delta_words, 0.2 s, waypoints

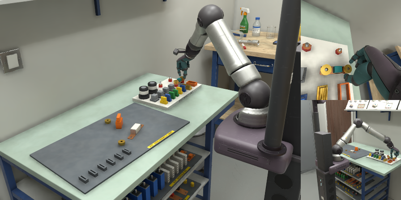R 156 590 1619, -1 100 0, -41 0 91, 21, tips 14 22 124, 15 72 126, 6 43 74, -10 40 66, -22 39 60. Base. Camera 654, -2 41 91, 100 4 0

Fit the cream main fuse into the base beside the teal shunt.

R left 20 up 30 near 20 tipaway 0 open 1t500500500i500500500m500500500r500500500l501500499 B500500500
